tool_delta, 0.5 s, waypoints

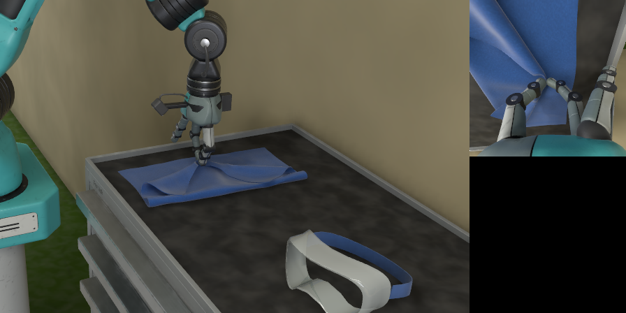R -36 542 1197, -1 100 2, -44 -2 90, 0, tips 0 -10 122, 19 79 115, 0 4 124, -19 79 115. Camera 1528, 2 41 91, 100 -5 0

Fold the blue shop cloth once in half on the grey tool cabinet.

R500512504t500507497i500500500m500489495r500500500
